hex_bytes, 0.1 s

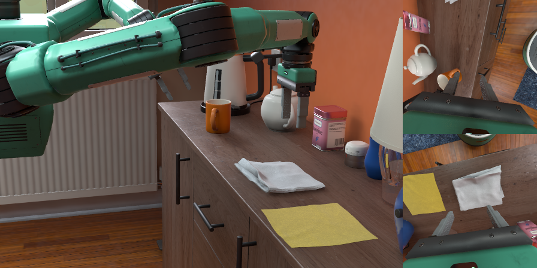R 217 332 1282, 0 100 0, -25 0 97, 80. L -61 338 1600, 46 88 10, -86 47 -21, 50. Camera 1296, 0 28 96, 100 -1 0

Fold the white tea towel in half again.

83686A8208377DE88E4F98018008008008008008B8
